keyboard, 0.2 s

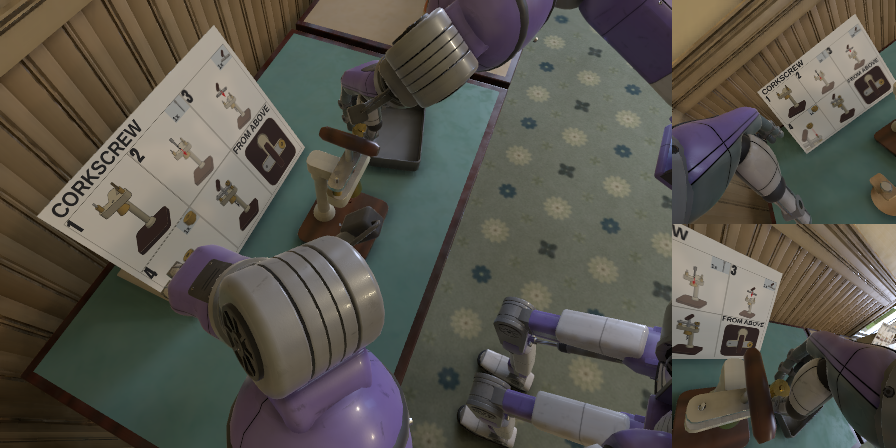R 25 463 411, 0 100 0, -45 0 89, 19, tips 15 30 124, 24 64 125, 6 63 125, -10 40 63. L -110 405 122, 0 100 0, 88 0 -48, 96, tips 15 12 123, 21 -106 124, 4 -106 125, -13 -107 122. Camera 702, -3 88 47, 100 3 0

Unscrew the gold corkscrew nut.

R> r1 q9 x15 ring 0 0 -3
